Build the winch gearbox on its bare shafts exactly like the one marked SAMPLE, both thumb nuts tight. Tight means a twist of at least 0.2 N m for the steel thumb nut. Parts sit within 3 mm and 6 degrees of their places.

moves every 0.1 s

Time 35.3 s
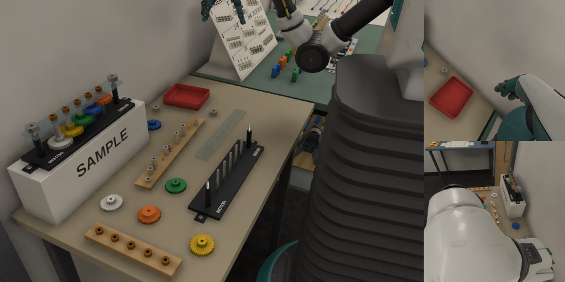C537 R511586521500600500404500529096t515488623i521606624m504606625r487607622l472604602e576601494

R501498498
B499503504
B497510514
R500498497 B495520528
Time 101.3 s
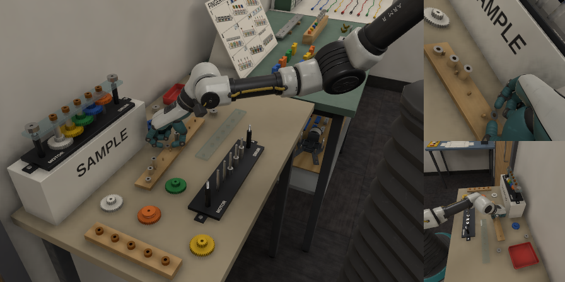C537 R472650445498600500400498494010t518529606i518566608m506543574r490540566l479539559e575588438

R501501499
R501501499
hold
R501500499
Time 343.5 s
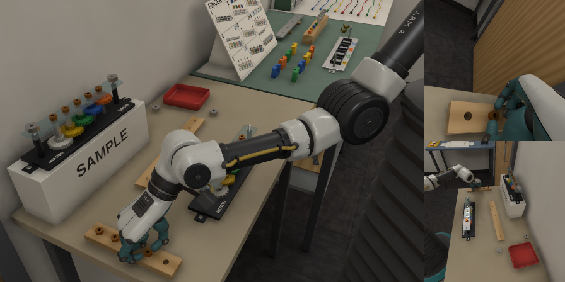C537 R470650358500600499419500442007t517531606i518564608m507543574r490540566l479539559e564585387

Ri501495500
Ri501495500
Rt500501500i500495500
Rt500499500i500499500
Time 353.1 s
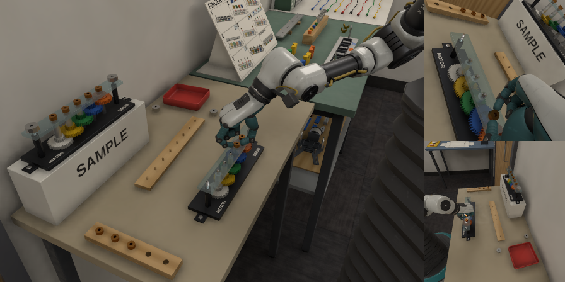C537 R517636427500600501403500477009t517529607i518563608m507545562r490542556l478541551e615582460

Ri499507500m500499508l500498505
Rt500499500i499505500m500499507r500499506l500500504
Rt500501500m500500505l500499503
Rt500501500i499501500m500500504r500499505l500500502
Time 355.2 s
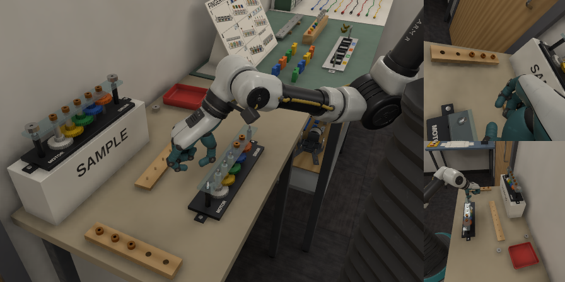C537 R490629396501600501407501463013t517527606i517567608m507543574r490540566l478539560e588598415

R468499462500494500500
R469500463500494501500
R469501464500495501500
R471506465500496501500
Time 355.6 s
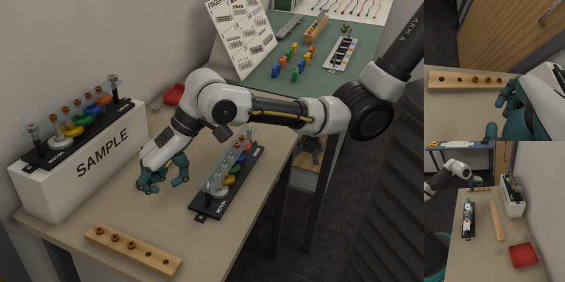C537 R476630380501600501410501456013t517527606i517567608m507543574r490540566l478539560e574594400

R472510465500496501500
R475515469
R478517474
R482520478
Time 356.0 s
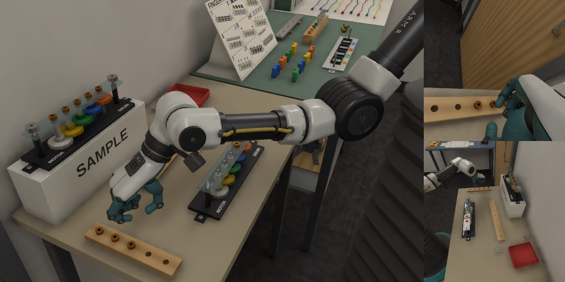C537 R465636368501600501412501452013t517527606i517567608m507543574r490540566l478539560e563586390

R485521481
R492522488
R498522495
R501515499
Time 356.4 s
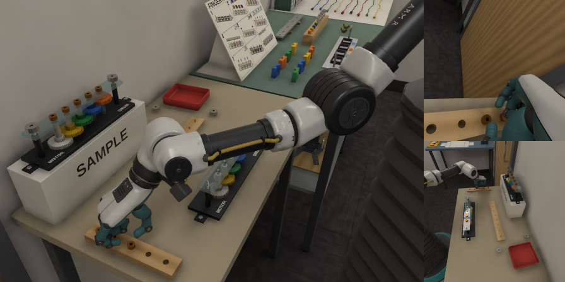C537 R460646362501600501412501452013t517527606i517567608m507543574r490540566l478539560e557580386

R501505500
hold
R502498500500500500500
R501498500
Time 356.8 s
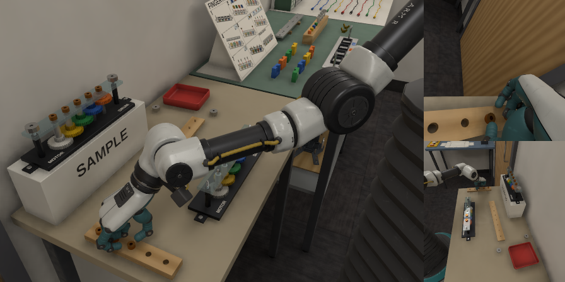C537 R460647362500600501412501452013t517527606i517567608m507543574r490540566l478539560e557580386

hold
hold
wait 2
R502497500
hold
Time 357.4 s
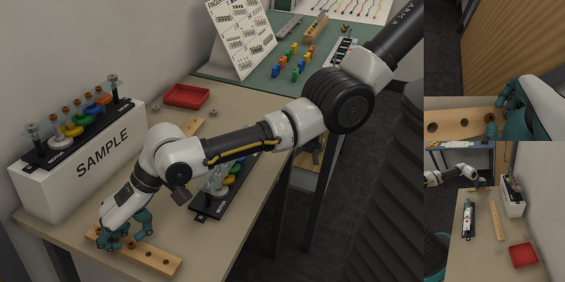C537 R460647362500600501412501452013t517527606i517567608m507543574r490540566l478539560e557580387

R502498500
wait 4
R502499500
R503500500
R503501500
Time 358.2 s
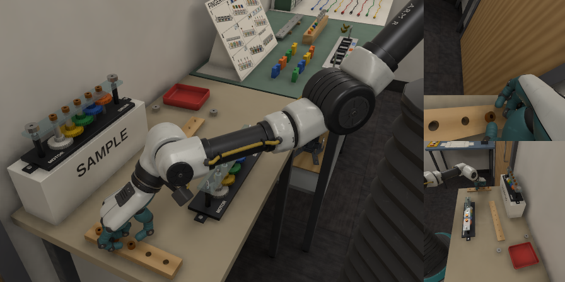C537 R461648363501600501412501452013t517527606i517567608m507543574r490540566l478539560e557580387

R502501500
R502501499
R501500499
R501500499
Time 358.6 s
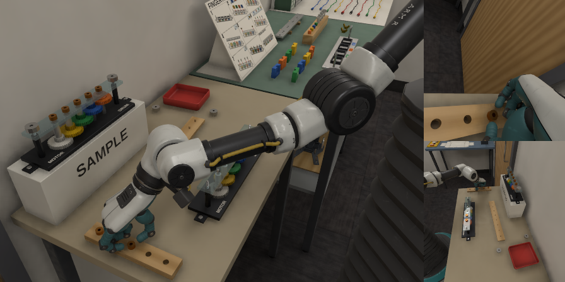C537 R461649363501600501412501452013t517527606i517567608m507543574r490540566l478539560e557580387

R501500500
hold
R501499500
R501500499
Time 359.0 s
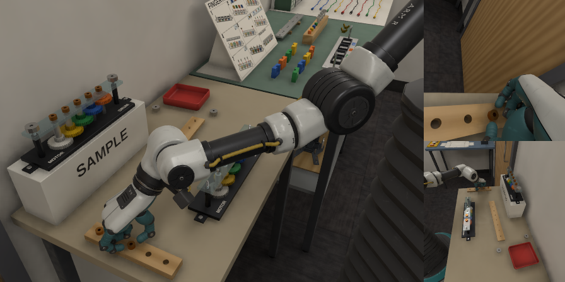C537 R461649363500600501412501452013t517527606i517567608m507543574r490540566l478539560e557580387

hold
R501499499
R501500499
hold
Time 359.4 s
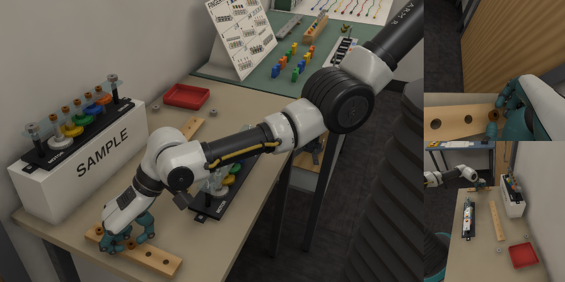C537 R461650363500600501412501452013t517527606i517567607m507543574r490540566l478539560e557580387

R502500500
hold
hold
R501498499500500500500i500500501
hold
hold
Ri500501501
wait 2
R502499500t500505500i500495500
hold
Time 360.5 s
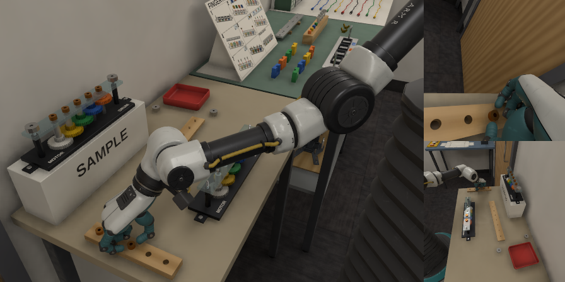C537 R461650362500600500412500453013t517527606i517567608m507543574r490540566l478539560e557580387

hold
Ri501495500
Rt500501500i500495500
Rt500498500
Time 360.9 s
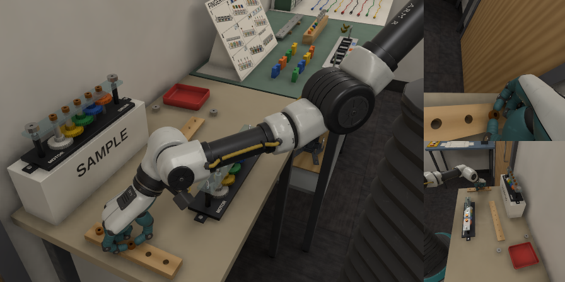C537 R461650363500600500412500453005t517532607i518560608m507543574r490540566l478539560e557580387

Rt501499499i500500499
Rt501502498i501498498m500500498r500500498l501501498
Rt501504498i501497498m500500497r500500497
Rm500500497l501501497
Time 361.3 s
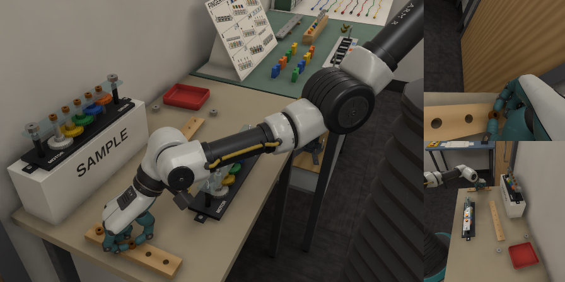C537 R461650363500600500412501453004t518532605i519559607m507544572r490540564l479539558e557580387

Rt500503499i500496499m500500497r500500497
Ri500495499m500500497r500500497l500500498
Rt500503499m500500497l500500498
Rm500500497r500500497l500500498
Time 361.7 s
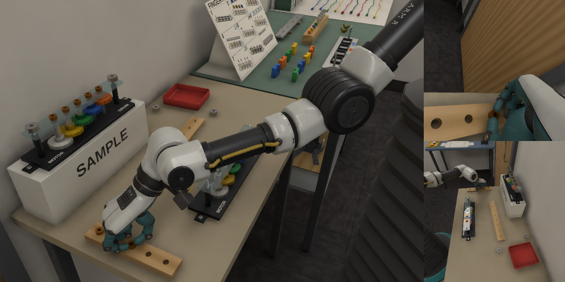C537 R461650363500600500412500453003t518533606i518559607m507544569r490540561l479540556e557580387

hold
Rm500500497r500501497l500501498
R501500499
R501501499m500500497r500501498l500501498
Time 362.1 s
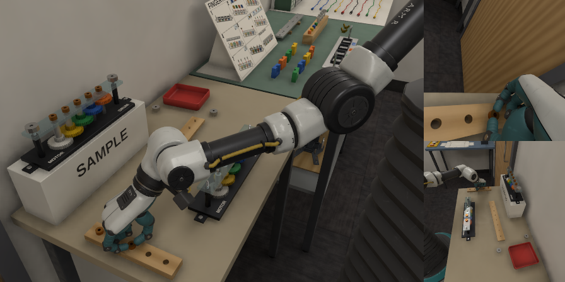C537 R461650363500600500412500453003t518533606i518559608m507544565r490541558l479541553e557580387

hold
R501502500m500501498r499501498l500501498
R501502500500500500500
hold
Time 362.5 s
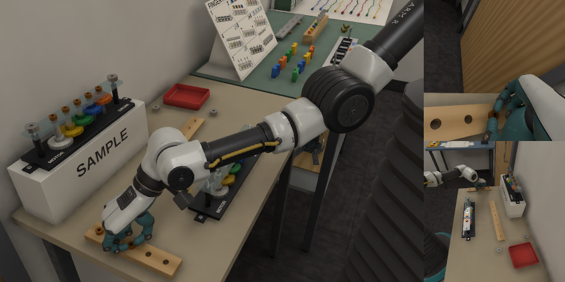C537 R461650363500600500412500452003t518533606i518558607m507545563r490542556l478542551e556579387

R502502500
R502503500
hold
hold
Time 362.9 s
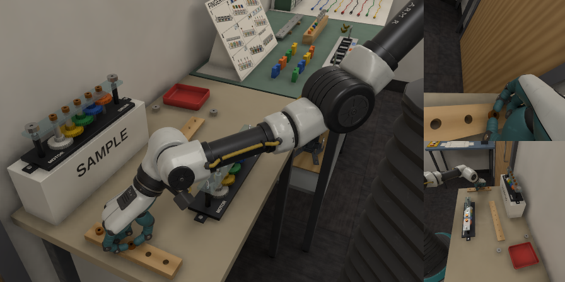C537 R461650363499600500412499452003t518533606i518558607m507545563r490542556l478542551e556579387

R502500500
R502496499
R501489499
R501481499
